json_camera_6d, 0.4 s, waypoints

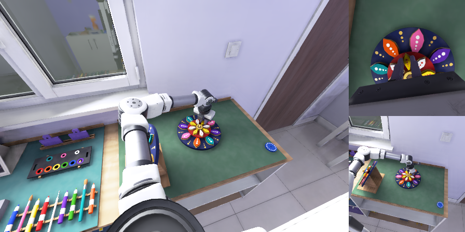R 181 34 847, 15 55 82, 79 43 -43, 19. Base. Camera 1437, 0 -71 -71
{"arm": {"position": [0.181, 0.034, 0.847], "rotation": [0.590, -0.716, 0.372, 0.794, 0.432, -0.427], "gripper": 0.019}, "base": [0.000, 0.000, 0.000]}

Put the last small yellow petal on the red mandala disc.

{"arm": {"position": [0.181, 0.035, 0.847], "rotation": [0.590, -0.716, 0.373, 0.794, 0.432, -0.428], "gripper": 0.034}, "base": [0.000, 0.000, 0.000]}
